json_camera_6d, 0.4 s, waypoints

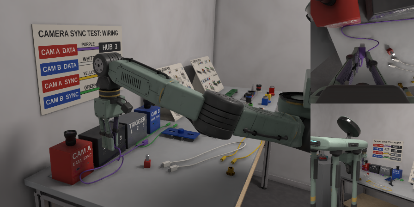R -138 123 898, 0 97 26, 62 -20 76, 16. Base. Camera 1330, 0 -97 -25
{"arm": {"position": [-0.138, 0.123, 0.898], "rotation": [-0.787, -0.163, 0.595, 0.617, -0.203, 0.760], "gripper": 0.016}, "base": [0.000, 0.000, 0.000]}

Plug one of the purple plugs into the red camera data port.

{"arm": {"position": [-0.191, 0.183, 0.868], "rotation": [-0.886, -0.132, 0.444, 0.463, -0.220, 0.858], "gripper": 0.008}, "base": [0.000, 0.000, 0.000]}
